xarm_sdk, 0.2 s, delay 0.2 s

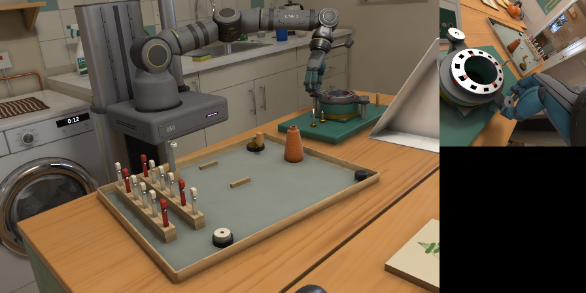R 373 376 959, -3 2 -100, 16 -99 -2, 24, tips 12 20 105, 18 56 105, 3 56 106. Base. Camera 1102 -629 1264, -72 59 -36, 66 75 -9
arm.set_servo_cartesian([373.0, 375.6, 959.2, -178.8, 1.6, 9.4])
arm.set_gripper_position(251)
arm.move_thumb(11.7, 19.8, 104.6)
arm.move_index(18.3, 56.3, 105.5)
arm.move_middle(2.6, 56.2, 105.9)
base.move(0.0, 0.0, 0.0)

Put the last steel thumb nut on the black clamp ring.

arm.set_servo_cartesian([372.9, 375.4, 958.9, -178.9, 1.8, 9.4])
arm.set_gripper_position(358)
arm.move_thumb(12.6, 15.4, 104.6)
arm.move_index(17.3, 62.8, 105.5)
arm.move_middle(3.3, 62.4, 104.9)
base.move(0.0, -0.2, 0.0)
